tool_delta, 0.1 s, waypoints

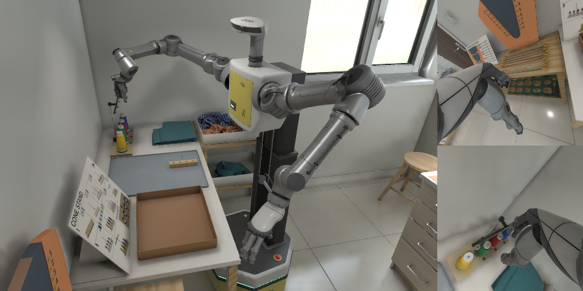R -525 620 1634, 0 100 4, -63 -4 78, 49, tips 13 18 134, 26 84 135, 6 83 135, -11 44 70. L 133 734 687, 0 100 0, 67 0 74, 104, tips 9 10 133, 25 -112 135, 6 -113 135, -11 -113 131. Base. Camera 948, 1 49 87, 100 -2 0

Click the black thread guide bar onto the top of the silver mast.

R485455495501500494499t500500500i500500500m500500500r500500500 L500500500500500501500 B500500500
